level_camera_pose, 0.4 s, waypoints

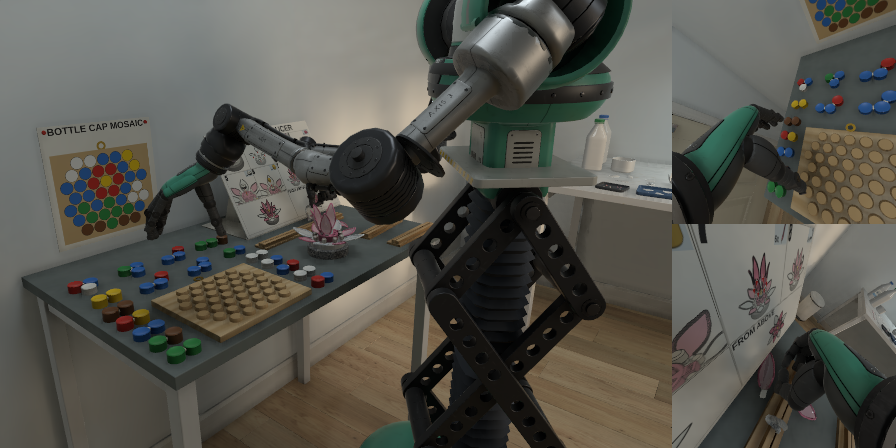R -53 444 1440, 0 100 1, 43 -1 90, 0, tips 18 37 105, 19 55 107, 6 43 73, -10 40 66, -21 39 59. L -270 310 868, 0 100 0, 100 0 0, 96, tips 15 12 123, 21 -106 124, 4 -106 125, -13 -107 122, -28 -104 102. Base. Camera 476, 0 32 95, 100 -1 0
R487611610500600501543499590000t500500500i500500500m500500500r500500500l500500500 L433578467500600500600500500096t500500500i500500500m500500500r500500500l500500500 B500500500

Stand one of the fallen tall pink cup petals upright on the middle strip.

R485613610500600501544499590000t500505501i501496500m500500501r500499501l499501500
